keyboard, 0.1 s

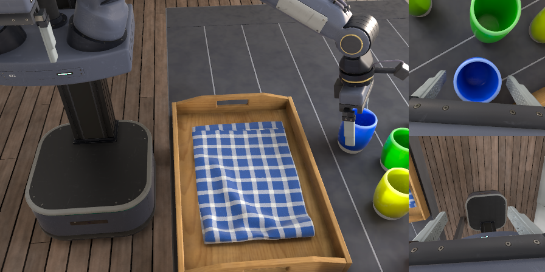R -333 404 590, 0 100 0, -100 0 -8, 110. L 356 626 644, 24 96 -13, -48 0 -87, 110. Camera 1457, 0 72 69, 100 -1 0

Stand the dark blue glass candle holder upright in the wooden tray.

L> d2 f6 s1
